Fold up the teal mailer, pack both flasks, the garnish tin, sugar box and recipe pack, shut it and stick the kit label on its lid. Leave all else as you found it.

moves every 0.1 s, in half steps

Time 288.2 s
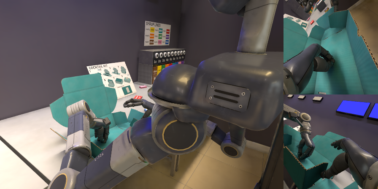C518 R494592459415552491448415502096t516489623i521606624m504606625r487606621l472603603e612611424 L461614432502600506462506408000t515452622i522448625m506451624r487449622l473447609e464588335

R539502528483522512500
R537500526483520512500
R533498528483520512500e390498384
R534502522483520512500
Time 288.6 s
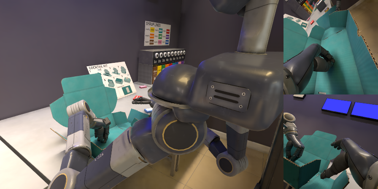C518 R503591465409542500459411522096t515488623i521606624m504606625r487606621l472603603e595614398 L461614432502600506462506408000t515452622i522448625m506451624r487449622l473447609e464588335

R539512512481518512500
R540518502480518514500
R541520494482518516500
R541522488482518518500
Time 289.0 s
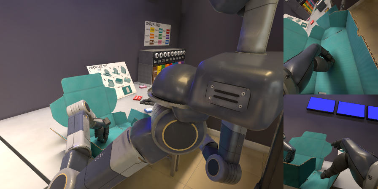C518 R511594467405531508474412539096t515488623i521606624m504606625r487606621l472603603e578606380 L461614432502600506462506408000t515452622i522448625m506451624r487449622l473447609e464588335

R541524488482520518500
R541526490482520518500e455458455
R539526490482518518500
R535528492482518518500
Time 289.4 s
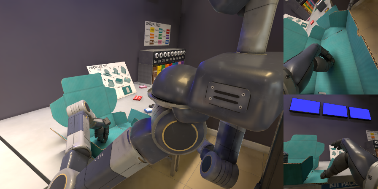C518 R521598464404519519494416553096t515488623i521606624m504606625r487606621l472603603e568597370 L461614432502600506462506408000t515452622i522448625m506451624r487449622l473447609e464588335

R531534493484520518500
R522544500486522521500
R512554505490522521500
R505554507492520517500
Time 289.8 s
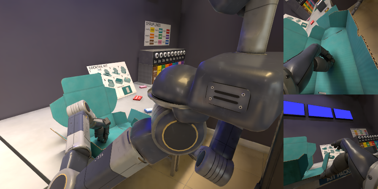C518 R526607464406507534516422561096t515488623i521606624m504606625r487606621l472603603e562592367 L461614432502600506462506408000t515452622i522448625m506451624r487449622l473447609e464588335

R503542506493514513500
R495526508495508508500e503504506
R487510513e514510501
R476502518
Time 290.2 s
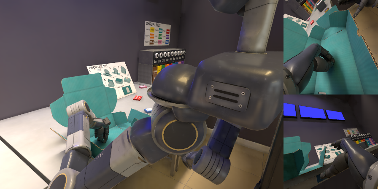C518 R525613466408502540525426562096t515488623i521606624m504606625r487606621l472603603e561592369 L461614432502600506462506408000t515452622i522448625m506451624r487449622l473447609e464588335

R465498524e505512511
R459498530e513518511
R459500530e519522514
R465500526e516518516
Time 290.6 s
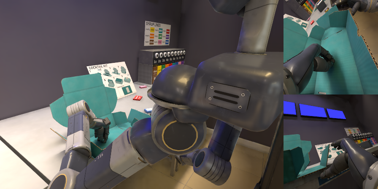C518 R517612472408502540525426562096t515488623i521606624m504606625r487606621l472603603e564596372 L461614432502600506462506408000t515452622i522448625m506451624r487449622l473447609e464588335

R474500519e511514513
R485500512
R493500505
hold
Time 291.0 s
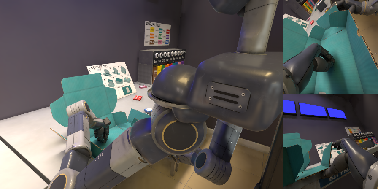C518 R513612475408502540525426562096t515488623i521606624m504606625r487606621l472603603e565598374 L461614432502600506462506408000t515452622i522448625m506451624r487449622l473447609e464588335

hold
hold
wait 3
R500494502
R500488504500498498500
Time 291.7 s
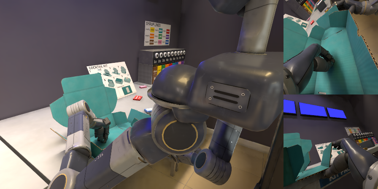C518 R513612475408503540525426562096t515488623i521606624m504606625r487606621l472603603e565598374 L461614432502600506462506408000t515452622i522448625m506451624r487449622l473447609e464588335

R497480506498496498500
R495474506498494496500
R491472505501490494500
R487472507501486492500
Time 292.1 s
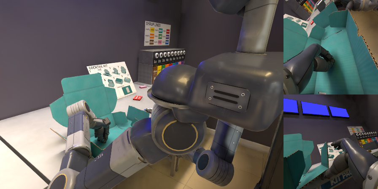C518 R511607475407506535519425563096t515486622i521606624m504606625r487606621l472603603e567599373 L461614432502600506462506408000t515452622i522448625m506451624r487449622l473447609e464588335

R483472506501484492500
R483474504501484490500t501503501
R482476502501484490500e536522516
R480476498503484490500t501504501
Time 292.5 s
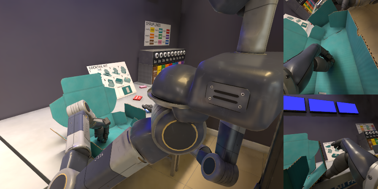C518 R508601475404512524506423564096t514486622i521606624m504606625r487606621l472603603e574603376 L461614432502600506462506408000t515452622i522448625m506451624r487449622l473447609e464588335

R478478496503484490500
R478480496503484490500t502503501
R476480495503484490500t503504501
R477484493503486490500
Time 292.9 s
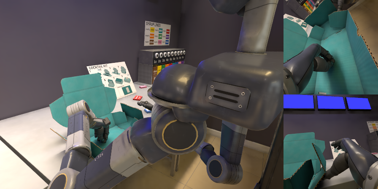C518 R503597474403519512492422562096t513487622i521606624m504606625r487606621l472603603e581608382 L461614432502600506462506408000t515452622i522448625m506451624r487449622l473447609e464588335

R475486491503486490500t504506501
R473486491503486490500t504503500
R473488491505486490500t504502500
R475488489505486490500t503502501
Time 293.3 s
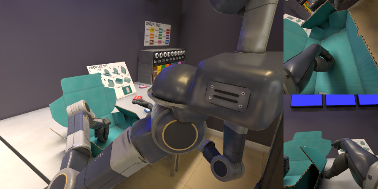C518 R497594471404527501479421557096t515491622i521606624m504606625r487606621l472603603e589612391 L461614432502600506462506408000t515452622i522448625m506451624r487449622l473447609e464588335

R475492485505486490500e537514548
R476496481505486490500e498504520
R480498484505490492500t504502501e468496497
R481496488503494494500
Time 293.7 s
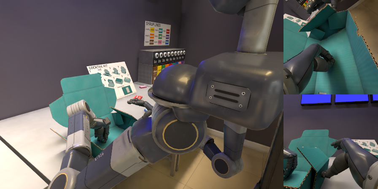C518 R493593468406534493467421551096t514492623i521606624m504606625r487606621l472603603e591613397 L461614432502600506462506408000t515452622i522448625m506451624r487449622l473447609e464588335

R489498493500496496500
Rt505500500
R496500500500500502500
hold
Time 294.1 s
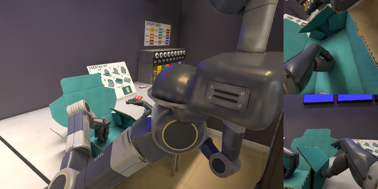C518 R492593467407536492465421550096t514492623i521606624m504606625r487606621l472603603e589613397 L461614432502600506462506408000t515452622i522448625m506451624r487449622l473447609e464588335

Rt505500500
Rt506500500
hold
hold
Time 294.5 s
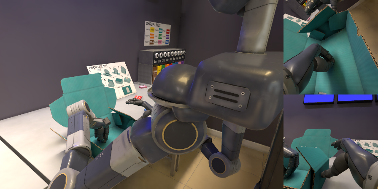C518 R492593467407536492465421549096t515491623i521606624m504606625r487606621l472603603e589613397 L461614432502600506462506408000t515452622i522448625m506451624r487449622l473447609e464588335

hold
hold
Rt506500500
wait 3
Rt506501500
hold
hold
Rt506501501
hold
hold
Rt506501500
hold
hold
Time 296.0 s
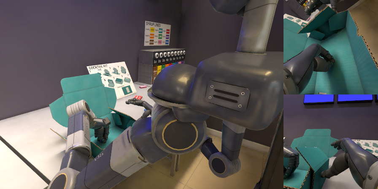C518 R492593467407536492465421549096t516491623i521606624m504606625r487606621l472603603e589613397 L461614432502600506462506408000t515452622i522448625m506451624r487449622l473447609e464588335

hold
Rt505501500
hold
hold
Rt504501500
hold
hold
hold
Rt504501501
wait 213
R500500502500502496500e494500495
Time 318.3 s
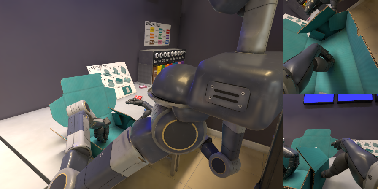C518 R492593467407536491465421550096t515492623i521606624m504606625r487606621l472603603e589613397 L461614432502600506462506408000t515452622i522448625m506451624r487449622l473447609e464588335

R503502506503504490500
R507504513505504487500e481496492
R511508513506506481500e473494489
R514512516506510479500
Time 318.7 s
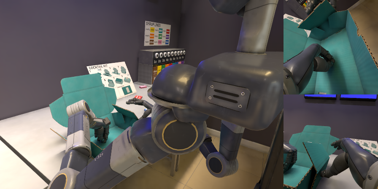C518 R494595469411546496458423548096t518493624i521606624m504606625r487606621l472603603e585613396 L461614432502600506462506408000t515452622i522448625m506451624r487449622l473447609e464588335

R516514516508510481500
R519516512508510481500
R522514504508510479500t500499499i500499500m500499500l500501500
R526508497506510479500t497497500
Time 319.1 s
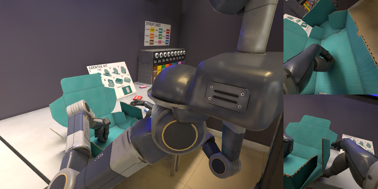C518 R498598472419559505450427547096t519492623i521605624m504606625r487606621l472604603e589613396 L461614432502600506462506408000t515452622i522448625m506451624r487449622l473447609e464588335

R531506491506510479500
R534506486506510479500t497498500
R532508485504510478500r500499500
R526506487502512478500
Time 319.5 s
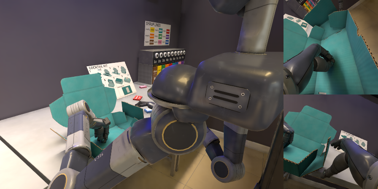C518 R505600469430570514443434548096t515489623i521605624m504606625r487606621l472604602e587611387 L461614432502600506462506408000t515452622i522448625m506451624r487449622l473447609e464588335

R520500486500514480500i500499500m500499500l500499501
R514496485500514480500
R509494487498516482500t500501501i500499501r500499500e466476460
R507494487498516482500
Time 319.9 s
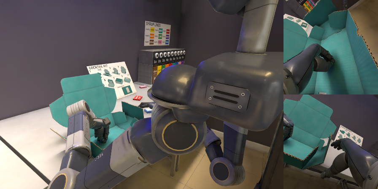C518 R509600467443580521439442555096t515489623i521604624m504605625r487605621l472603603e581607378 L461614432502600506462506408000t515452622i522448625m506451624r487449622l473447609e464588335

R507494487498516482500m500499501
R507494489498516482500
R507494489498518482500t500501500i500499500m500498500r500499500l500499500
R507494489500518482500
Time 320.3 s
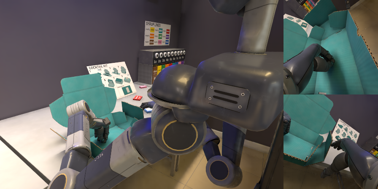C518 R512599464457587526440451563096t515490624i521603625m504604626r487604621l472602604e573599369 L461614432502600506462506408000t515452622i522448625m506451624r487449622l473447609e464588335

R507494487500516484500t500501501i500501500m500501500
R507494491500512486500i500503499m501500500
R505496494499510490500i500503499
R502500498499506494500m500499500
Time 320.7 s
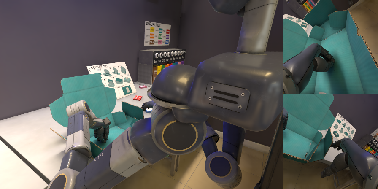C518 R514598462469591529442458570095t515492624i521600626m504603625r487603621l473599605e568591362 L461614432502600506462506408000t515452622i522448625m506451624r487449622l473447609e464588335

hold
hold
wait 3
R502500502
hold
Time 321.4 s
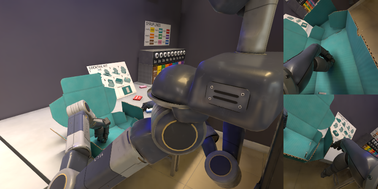C518 R514598462470591529442458570095t515491624i521600626m504603625r487603621l473599605e567590362 L461614432502600506462506408000t515452622i522448625m506451624r487449622l473447609e464588335

hold
hold
Re507510507
Re527534525
Re542552541
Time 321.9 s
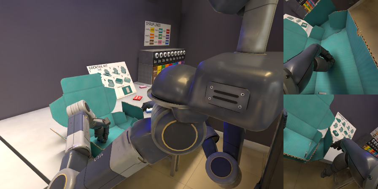C518 R514598462470591529442458570095t515491624i521600626m504603625r487603621l473599605e570594364 L461614432502600506462506408000t515452622i522448625m506451624r487449622l473447609e464588335

Re547556549
Re548552555
Re548548559
Re547542563
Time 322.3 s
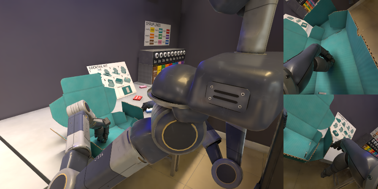C518 R514598462470591529442458570095t515491624i521600626m504603625r487603621l473599605e580605376 L461614432502600506462506408000t515452622i522448625m506451624r487449622l473447609e464588335

Re545536565
R500500502e543530567
Re539524565
Re534518560
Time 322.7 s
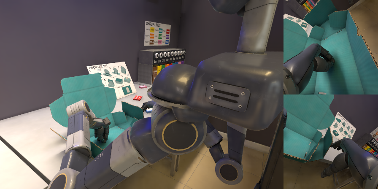C518 R514598462470591530442458570095t515491624i521600626m504603625r487603621l473599605e590612390 L461614432502600506462506408000t515452622i522448625m506451624r487449622l473447609e464588335

Re527514549
hold
hold
hold
